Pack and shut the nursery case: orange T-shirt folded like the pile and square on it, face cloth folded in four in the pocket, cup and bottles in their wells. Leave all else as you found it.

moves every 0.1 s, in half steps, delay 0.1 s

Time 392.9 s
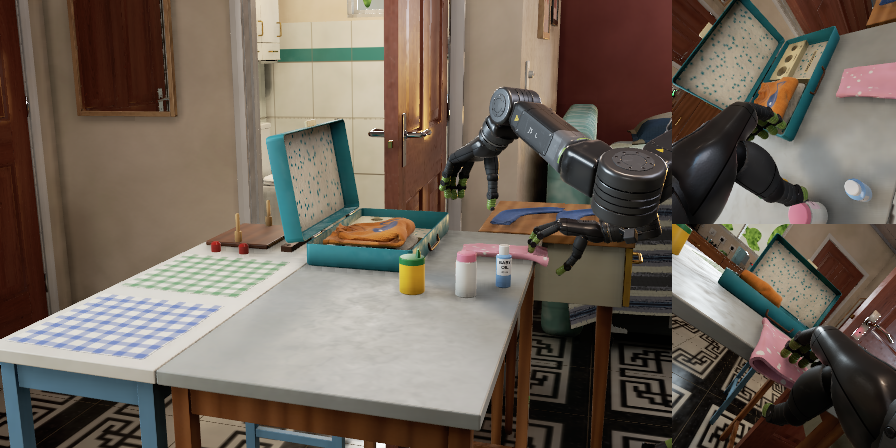C513 R621619666443580517424440524063t515507624i521586625m504585625r487584622l473585609e697595726 L570574618495600507550508414082t514502624i521405625m504405625r487404622l472403606e610552524

R491488505500500498500t500510500i500488500m500489500r500490500l500491500
R491486505499500494500t500510500i500488500m500488500r500493500
R490484503497500492500t500509500i500489500m500495500r500495500l500495500e482492504
R494484501497500492500t500510500i500489500m500494500r500495500l500492500
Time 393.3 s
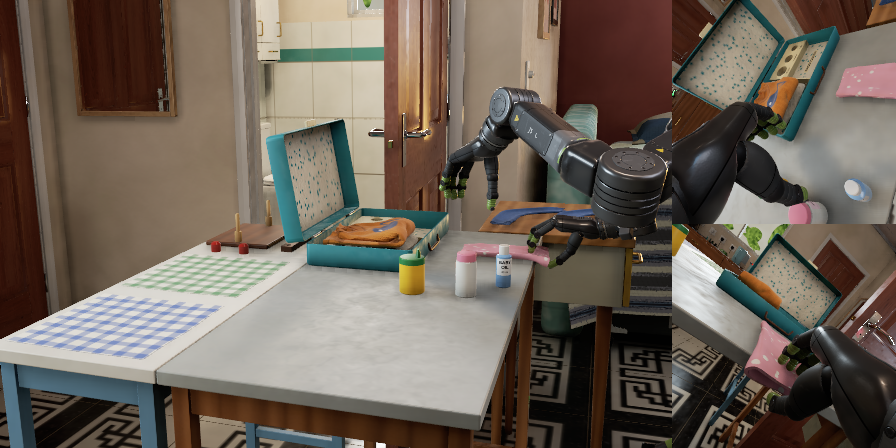C513 R619617667444581517422441524033t515522624i521571625m504570626r487571622l472574609e694594727 L570574618495600507550508414082t514502624i521405625m504405625r487404622l472403606e610552524

R496488502497500494500t500508500i500496500m500494500r500495500l500495500
R498490502498500496500t500506500i500496500r500495500l500495500
R498490504500500498500i500496500m500494500r500495500l500494500
R498490502500500498500t500504500m500494499r500495500
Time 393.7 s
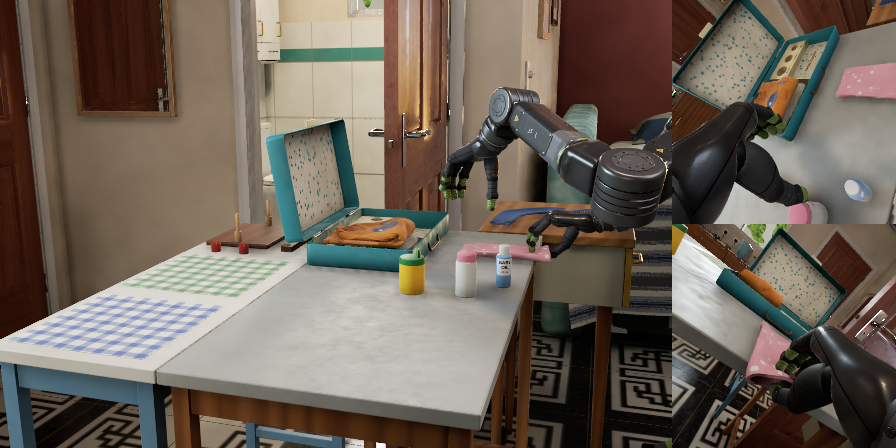C513 R618614667447583516420445525018t515531624i521564625m504564626r487565622l472567609e693593727 L570574618495600507550508414082t514502624i522405625m504405625r487404622l472403606e610552524

R500494500500500498500t500504500i500495500m500494500r500495500l500494500
R500494500t500505500i500495500m500494500r500495500l500495500
Rt500505500r500495500
R500494502t500505499m500498499r500492500l501494500
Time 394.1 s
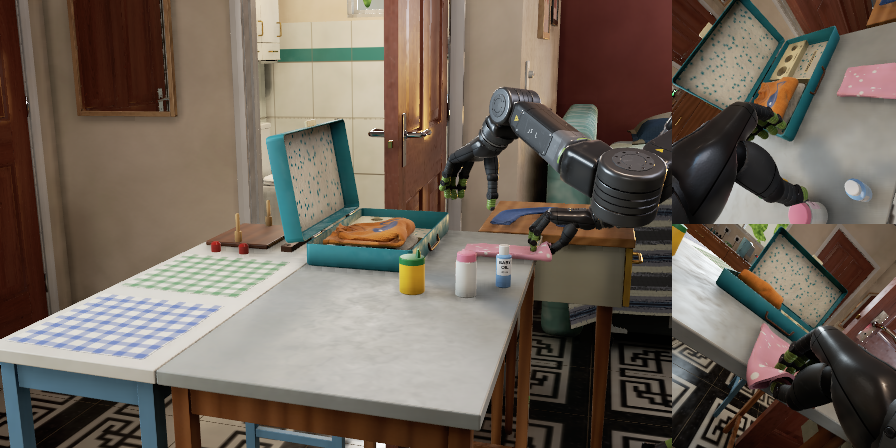C513 R618613667448584516420446525008t515535625i521558626m504557626r487559622l472559610e692593727 L570574618495600507550508414082t514502624i521405625m504405625r487404622l472403606e610552524

R500494502t501510497i500495498m500497498r500492500l501494500
R500494502500500498500t501514496i500492498m500495498
hold
hold
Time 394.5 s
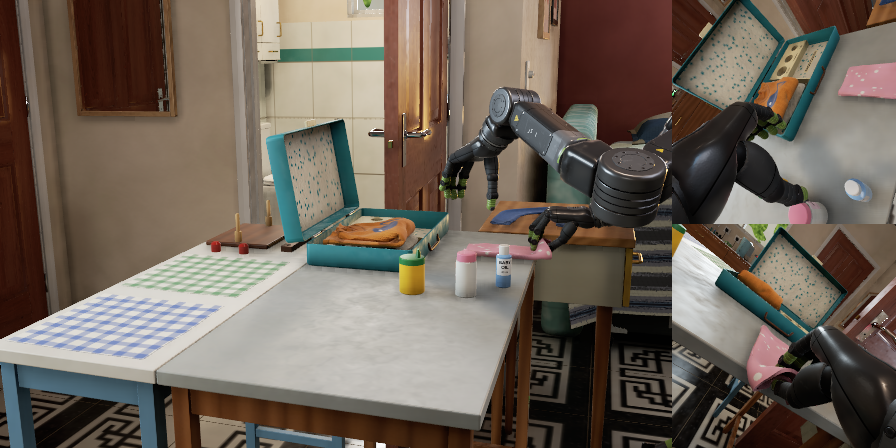C513 R618613667449585516419447525004t515538624i521557626m504557626r487551622l473553610e692593727 L570574618495600507550508414082t514502624i522405625m504405625r487404622l472403606e610552524

Rt501512496i499492497m501495498r500499500l500498500
Rm501494498r500498500
Rt501513496
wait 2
R500494502
R500488502498500498500
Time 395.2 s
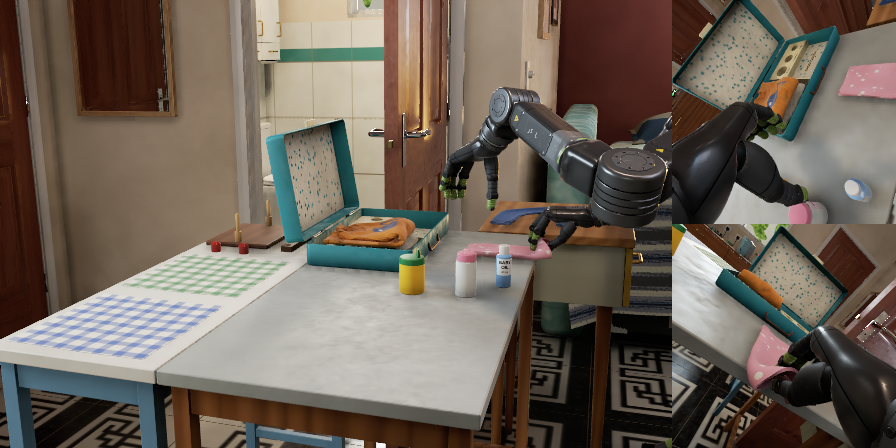C513 R617612667449585516419447525004t516538625i521557626m504556626r487549622l473551610e692593727 L570574618495600507550508414082t514502624i521405625m504405625r487404622l472403606e610552524

R498482502498500496500
R498480502497500494500
R496480502499500492500
R496480502497500490500
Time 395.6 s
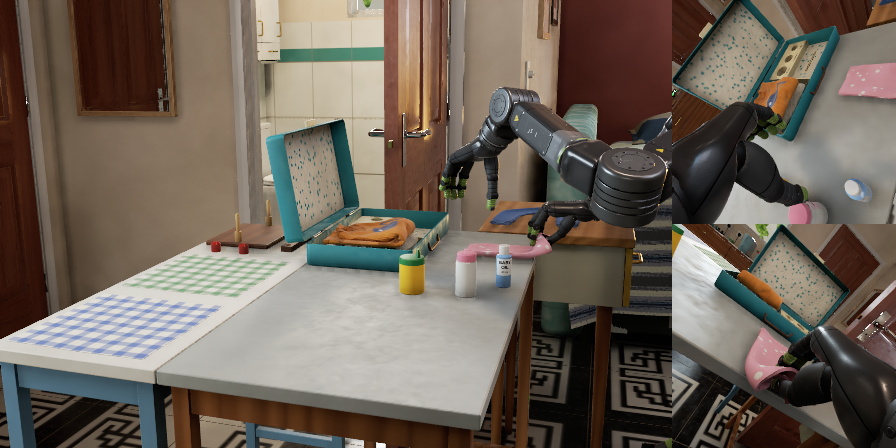C513 R617609667452587514417450525004t516538625i521557626m504556626r487549622l473551610e690592727 L570574618495600507550508414082t514502624i522405625m504405625r487404622l472403606e610552524

R492478503497500488500
R486478504496500486500e472486501
R483476506494500485500e466484502
R481474506494500483500e466484500
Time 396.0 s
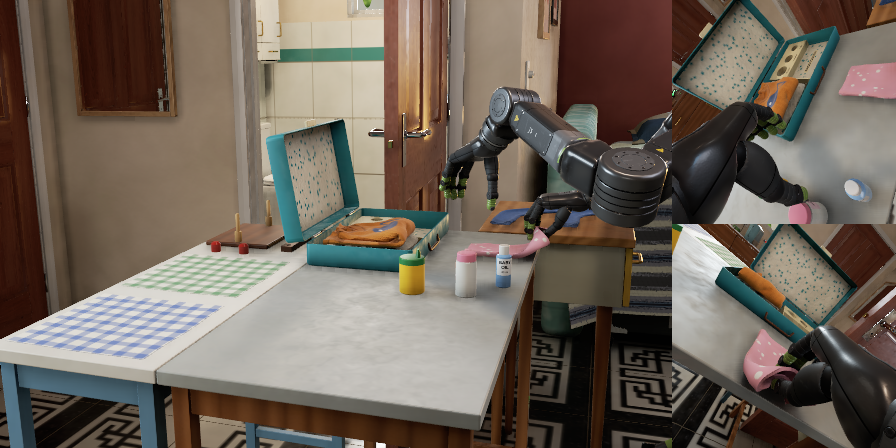C513 R615605668461591512413459527004t516538625i521557626m504556626r487549622l473551610e685590727 L570574618495600507550508414082t514502624i522405625m504405625r487404622l472403606e610552524

R479476508494500481500e468486498
R477478509494500481500e468482498
R473478511494500479500
R469478512493500477500
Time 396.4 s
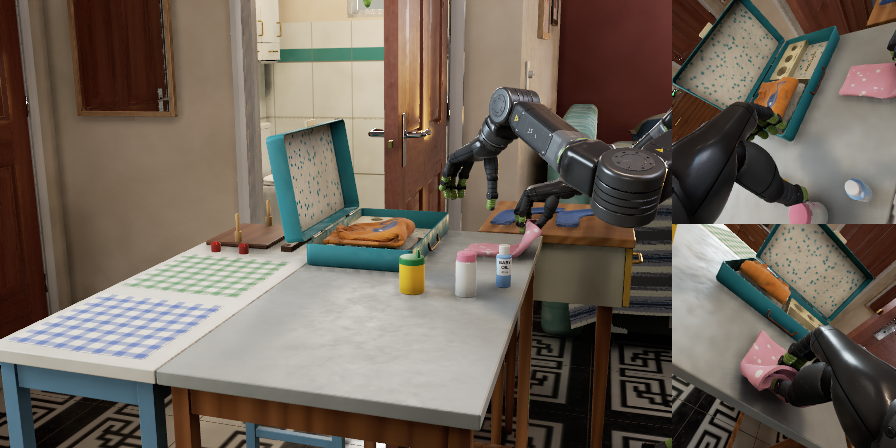C513 R610601669474596508408473528004t516538625i521557626m504556626r487549622l473551610e678587727 L570574618495600507550508414082t514502624i522405625m504405625r487404622l472403606e610552524

R463480512493500475500
R461484511493500475500
R459490513491500475500
R461498513491500477500
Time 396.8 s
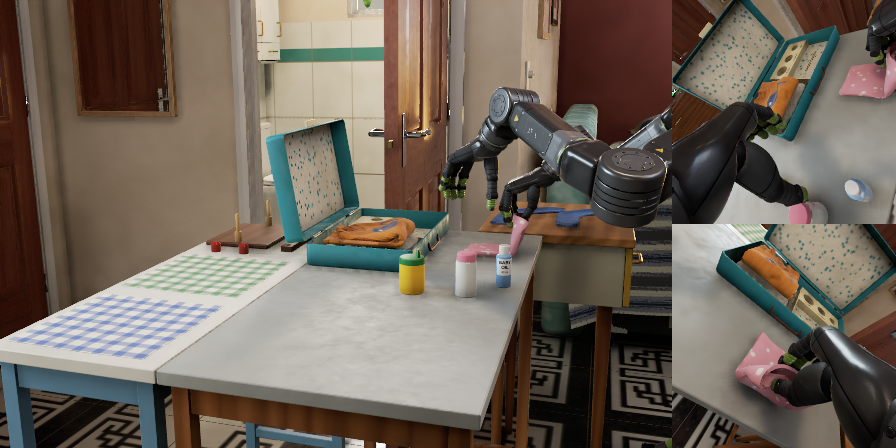C513 R603598671492600503405491529004t516538625i521557626m504556626r487549622l473551610e670583725 L570574618495600507550508414082t514502624i521405625m504405625r487404622l472403606e610552524

R461502514492500479500
R461502513494500479500
R463506512494500479500
R467508512494500481500
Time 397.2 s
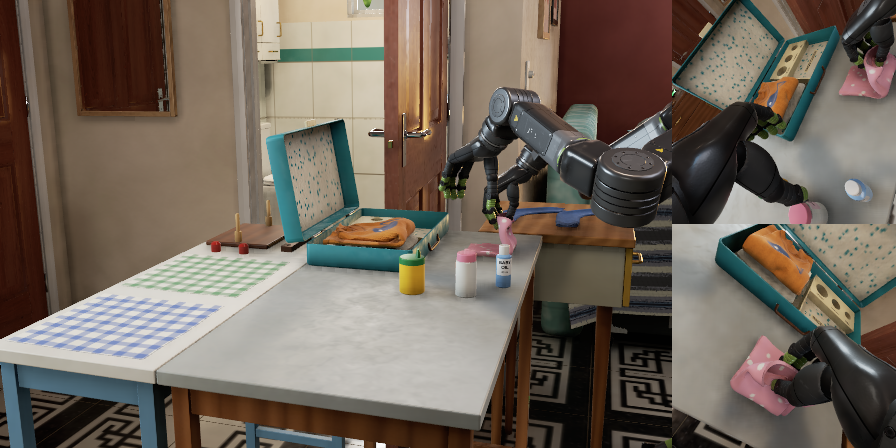C513 R595599673508600498405508529004t516537625i521556626m504556626r487549622l473551610e664580722 L570574618495600507550508414082t514502624i522405625m504405625r487404622l472403606e610552524

R471512511494500483500
R475510511494500485500
R479514510494500485500
R481516508496500486500
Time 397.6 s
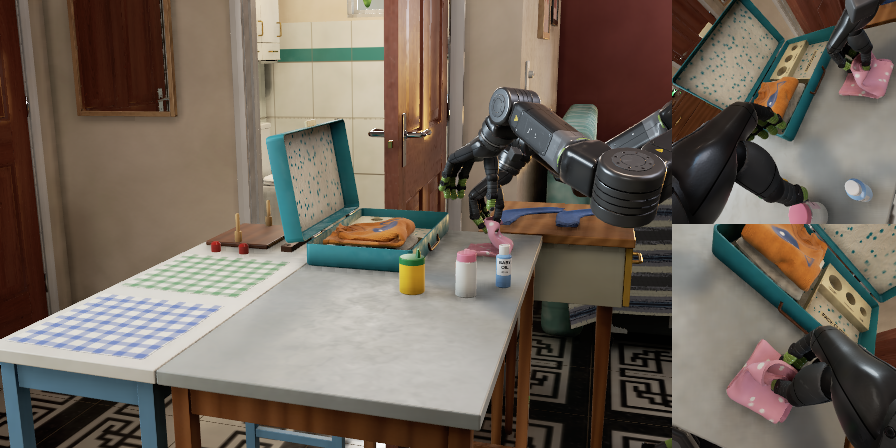C513 R590602675520598493406521528004t516537625i521556625m504555626r487549622l473551610e660578720 L570574618495600507550508414082t514502624i521405625m504405625r487404622l472403606e610552524

R485518508496500486500
R487516506497500488500
R491514505497500490500
R492512503497500492500
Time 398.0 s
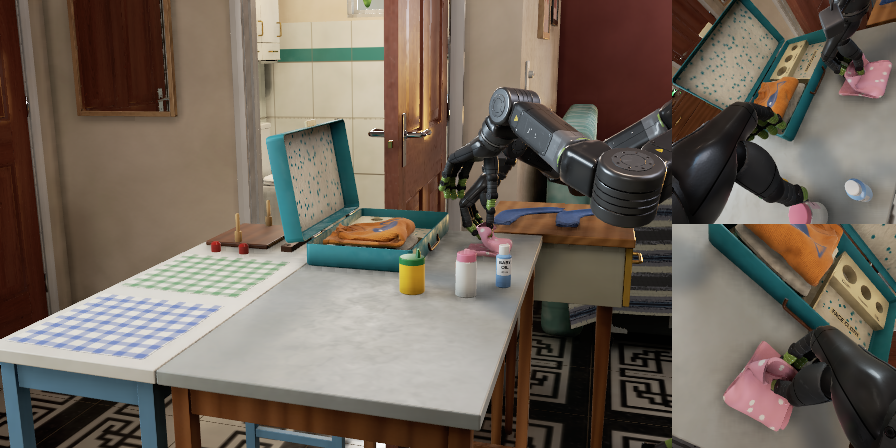C513 R587606676528596491409529528004t516537625i521556625m504555626r487549622l473551610e658577718 L570574618495600507550508414082t514502624i521405625m504405625r487404622l472403606e610552524

R494512503
R496510502498500496500
R498508502498500496500
R498506502
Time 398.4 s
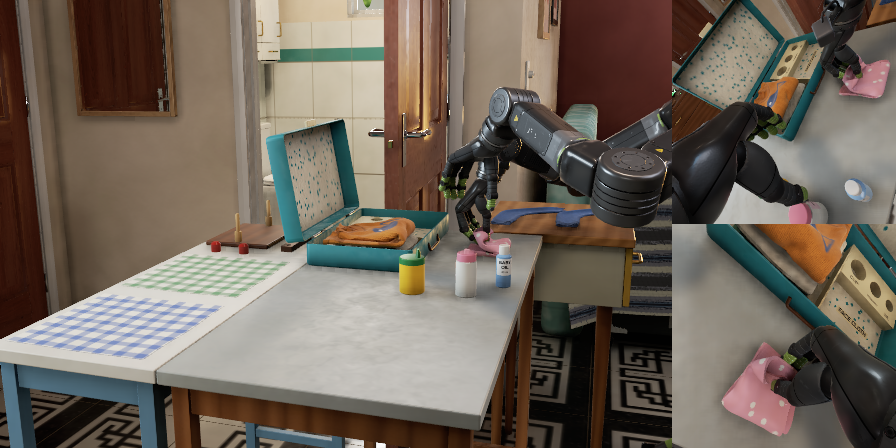C513 R586608676532594490410534527004t516537625i521556625m504555626r487549622l473551610e657577716 L570574618495600507550508414082t514502624i521405625m504405625r487404622l472403606e610552524

R500504502500500498500e496494502
hold
hold
hold
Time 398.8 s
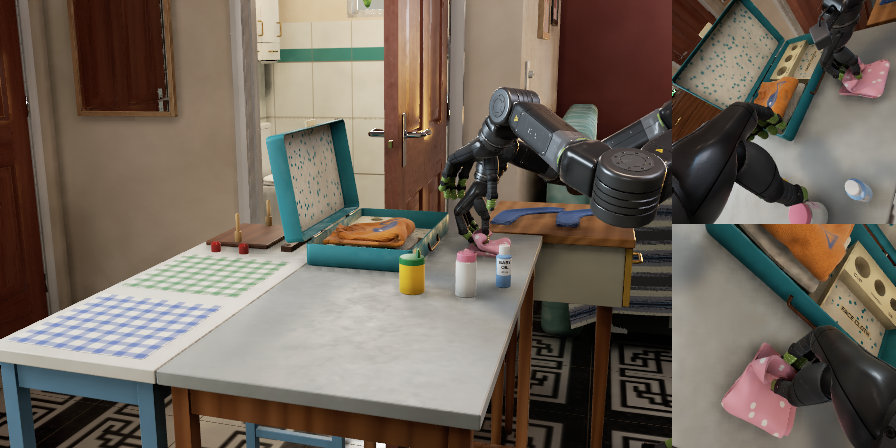C513 R586609676533594490410535527004t516537625i521556625m504555626r487549622l473551610e656576717 L570574618495600507550508414082t514502624i522405625m504405625r487404622l472403606e610552524

hold
hold
hold
R504496500
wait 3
R498502502497500494500
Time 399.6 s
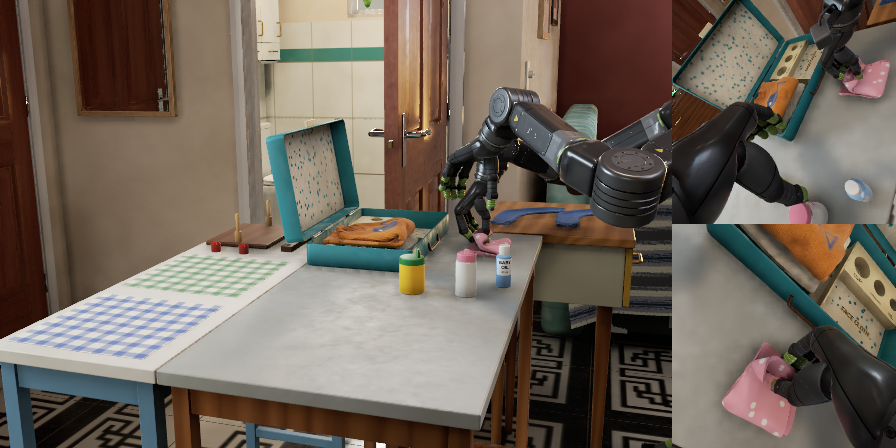C513 R586609676533594490410535527004t516537625i521556625m504555626r487549622l473551610e656576717 L570574618495600507550508414082t514502624i521405625m504405625r487404622l472403606e610552524

R494504503497500488500
R492504501497500488500
R494502501497500490500
R496502500497500494500
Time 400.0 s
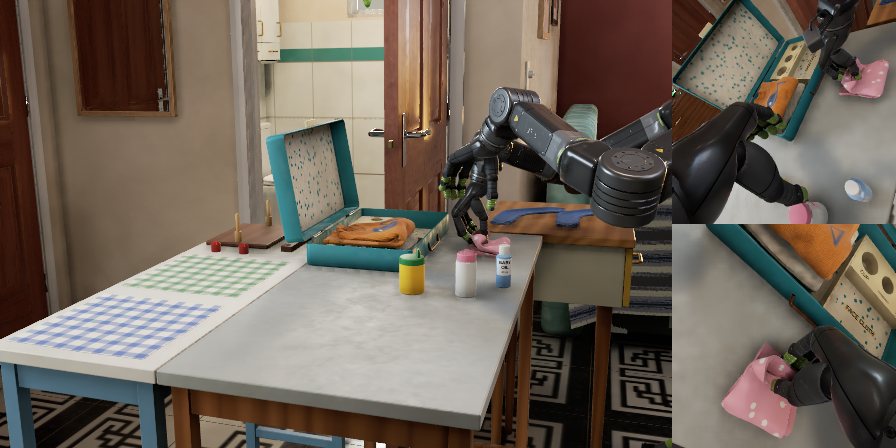C513 R585610676539591488413541527004t516537625i521556625m504555626r487549622l473551610e654575714 L570574618495600507550508414082t514502624i521405625m504405625r487404622l472403606e610552524

R498498502
R500496504t500510496i500495498m500497498r500502500l499502500
R500494504t500504498i500498499m500500499r500506500l500505500
R500492504t499495499i500506500m500507499r500514501l499515501
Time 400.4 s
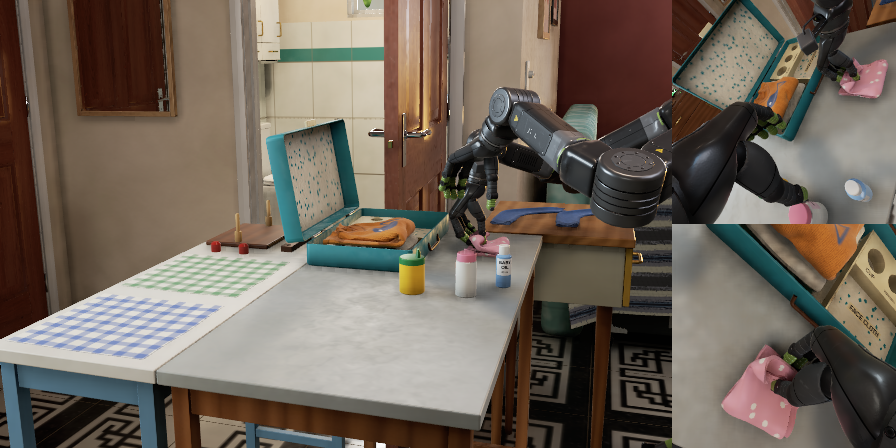C513 R584610677541590487414543526004t516537625i521556625m504555626r487550622l472552609e653575714 L570574618495600507550508414082t514502624i521405625m504405625r487404622l472403606e610552524

R500492504500500502500t499500499i500502500m500503499r500508500l500505500
R502492502500500504500t499494500i500507500m500508500r500509500l499509499
R502492502503500506500t500497500i500503500m500503500r500503499l501503499
R504490500503500510500t500492500i500508500m500507500r500508500l500509500
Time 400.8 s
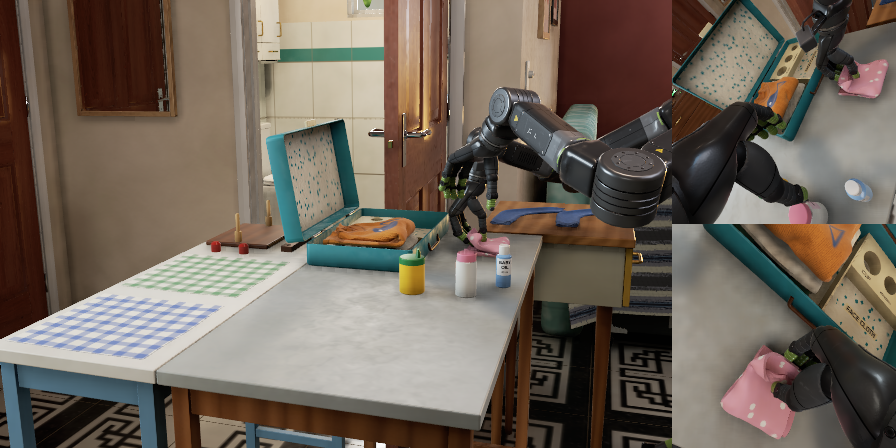C513 R584609677540591487413542526014t515533624i521561625m504562625r487561622l472562609e653574715 L570574618495600507550508414082t514502624i521405625m504405625r487404622l472403606e610552524

R504488500503500512500t500498500i500502500m500501500r500502500l501503500
R504488502503500512500t500493500i500506500m500506500r500507500l500507500
R504488502503500512500t500498500i500502500m500502500r500502500l500503500
R506486499504500514500t500492500i500507500m500508500r500508500l500508500
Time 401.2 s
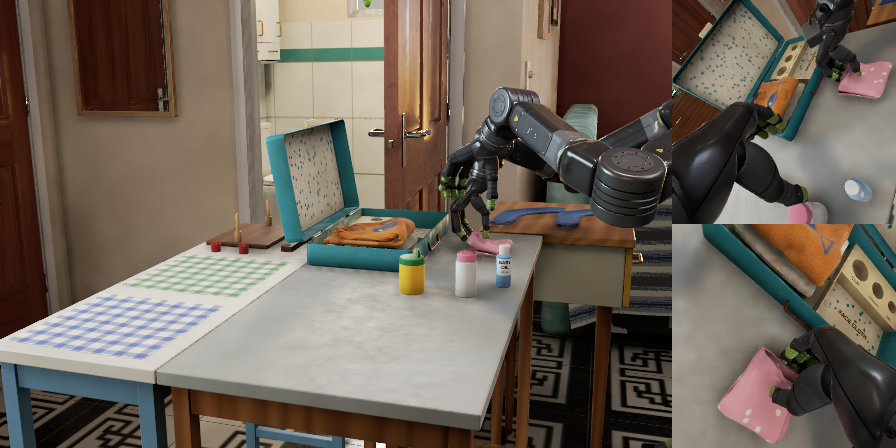C513 R584607677533594490410534527025t515527624i521567625m504567625r487567622l472569609e655575717 L570574618495600507550508414082t514502624i521405625m504405625r487404622l472403606e610552524

R508484497504500514500t500498500i500502500m500502500r500502500l500502500
R510480497504500514500t500493500i500506500m500507500r500507500l500506500
R512476499506500515500t500498500i500502500m500502500r500502500l500501500
R514474498506500515500t500493500i500507500m500507500r500507500l500507500
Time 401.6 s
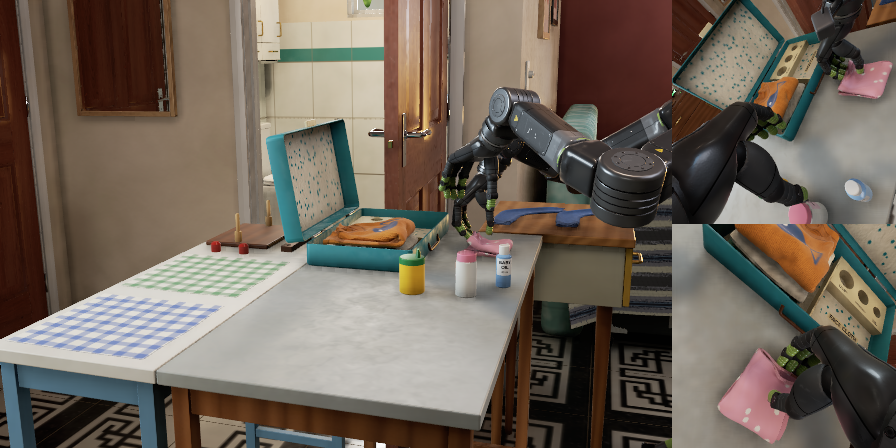C513 R584604677524597492408526528034t515523624i521571625m504571625r487572622l472574609e657576718 L570574618495600507550508414082t514502624i521405625m504405625r487404622l472403606e610552524

R514474496504500516500t501489500i500511500m500510500r500510500l501508500
R512482497503500510500t501488500i500512500m500511500r500511500l501510500
hold
Rt500496500l500503500
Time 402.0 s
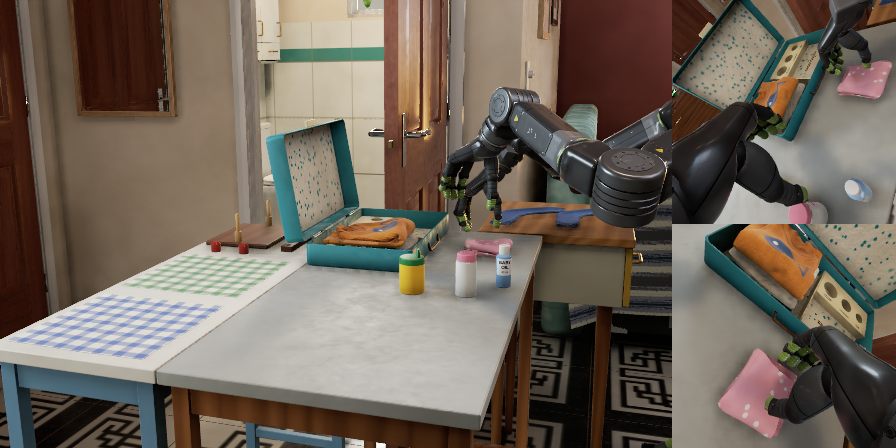C513 R586600676515599496405515529058t515510624i521584625m504583625r487584622l473585610e659577720 L570574618495600507550508414082t514502624i522405625m504405625r487404622l472403606e610552524

Rl500502500
hold
R510498501500500504500t500496500i500504500m500505500r500505500l500503499
R526500497501502510500l500504499
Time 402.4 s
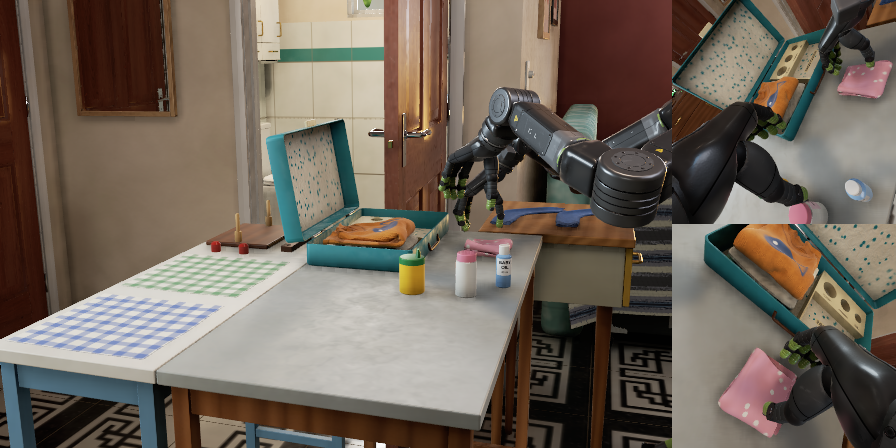C513 R586600676515599496406515529063t515508624i521586625m504585625r487586622l473588609e659577720 L570574618495600507550508414082t514502624i521405625m504405625r487404622l472403606e610552524

R542504495504502514500t500495500i500504500m500505500r500505500l500505499
R549506490506504515500t500492500i500507500m500507500r500507500l500507498
R549508492506504517500t500495500i500504500m500504500r500504500l500503499
R549508490506502519500t500492500i500508500m500508500r500508500l499507497
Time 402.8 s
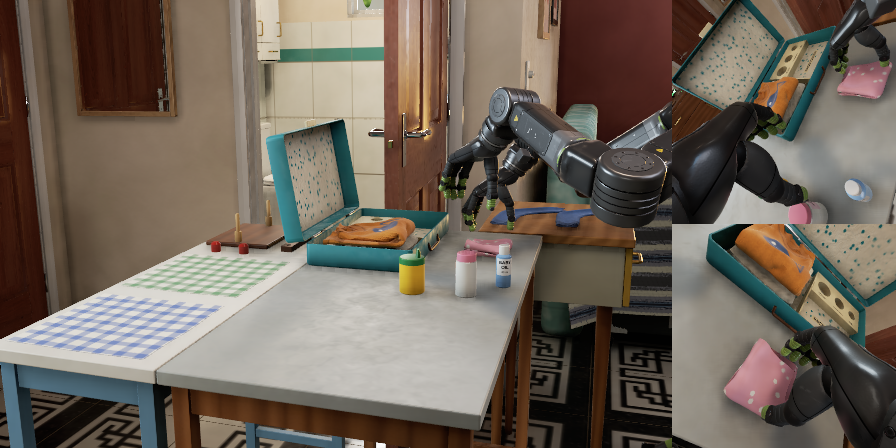C513 R594601675505600498405505531078t515500624i521593625m504593625r487593622l473594607e666581723 L570574618495600507550508414082t514502624i521405625m504405625r487404622l472403606e610552524

R547508493506502521500t500497500i500503500m500503500r500503500l499503499e538516518
R545512491506502521500t500493499i499505500m500508500r500508500l500506497
R541516489507502523500t500497500i500504500m500504500r500504500l500503498
R537520488509500523500t500493499i500507499m500507500r500507500l500505497
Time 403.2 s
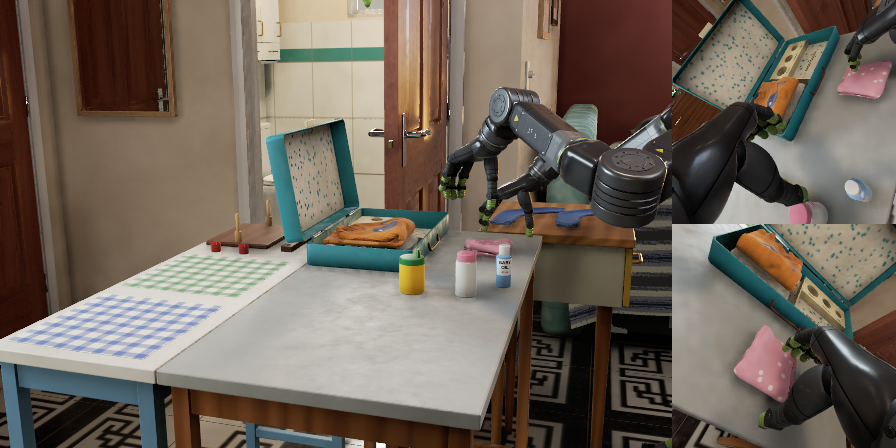C513 R602604673490599503406489533090t515494624i521599625m504600625r487601622l472600605e674585726 L570574618495600507550508414082t514502624i521405625m504405625r487404622l472403606e610552524

R533522488509500523500t500497500i500504500m500503500r500503500l500503499
R529526491509500523500t500496499i500504499m500504500r500504500l499505497
R523528493506500521500
R517528494506500517500
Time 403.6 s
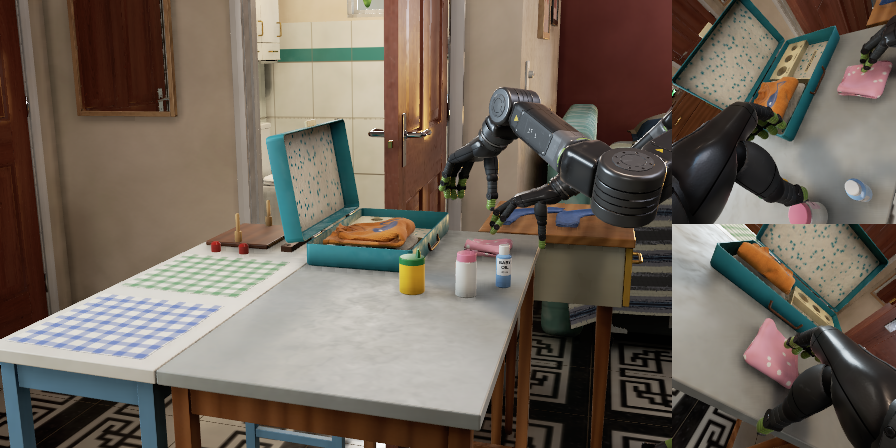C513 R607609671473596509409472532096t515489623i521605625m504605625r487606622l472603603e682590727 L570574618495600507550508414082t514502624i521405625m504405625r487404622l472403606e610552524

R510526497506500513500
R504526500503500512500
R502522502503500510500
R500520502503500508500
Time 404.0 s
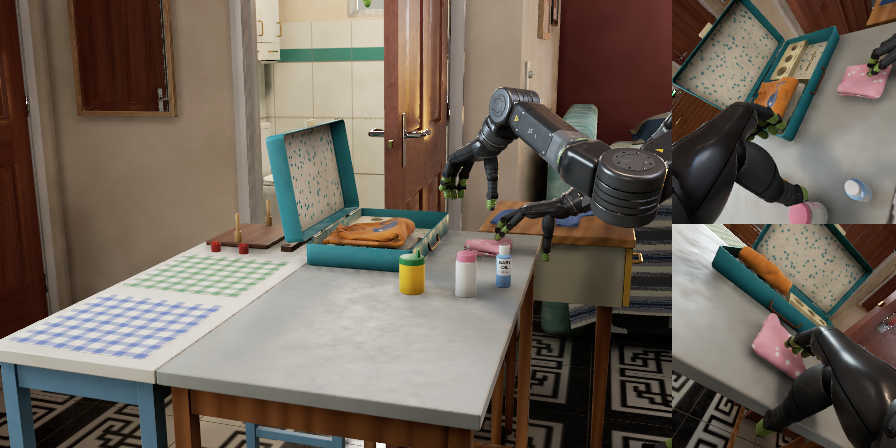C513 R609614671464593512413462531096t515488623i521606624m504606625r487607622l472604602e687592726 L570574618495600507550508414082t514502624i522405625m504405625r487404622l472403606e610552524

R500516500e504500502
R498516502500500502500
R496510502500500502500
hold
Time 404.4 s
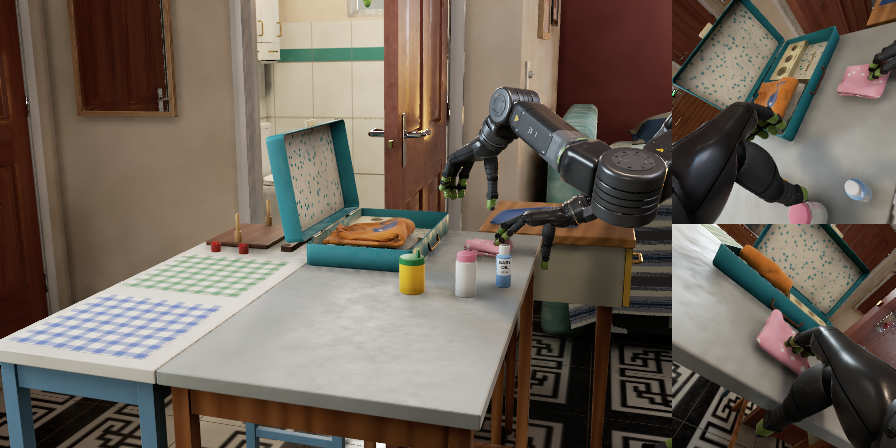C513 R608617671461591513414459530096t515488623i521606624m504606625r487607622l472604602e687592726 L570574618495600507550508414082t514502624i521405625m504405625r487404622l472403606e610552524

hold
hold
R502502502m500501500
R500504502
R500506502m501500500
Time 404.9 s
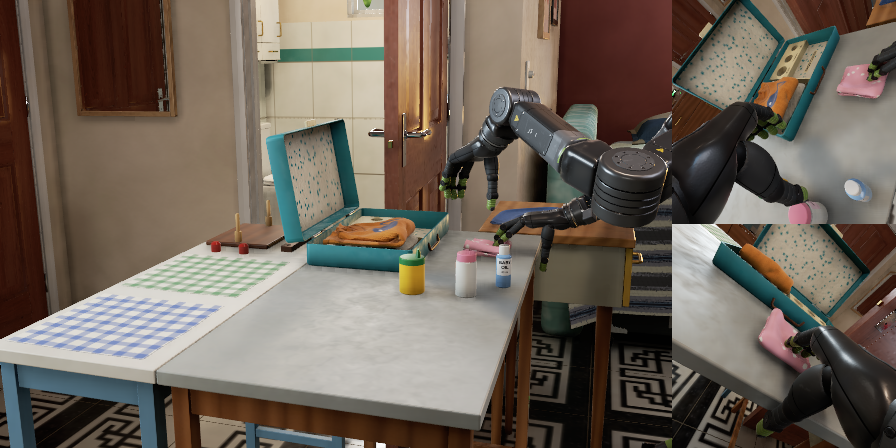C513 R608618671461591513414459530096t515488623i521606624m504607625r487607622l472604602e688592726 L570574618495600507550508414082t514502624i521405625m504405625r487404622l472403606e610552524

Ri500499500
R502504500r501500499
hold
hold
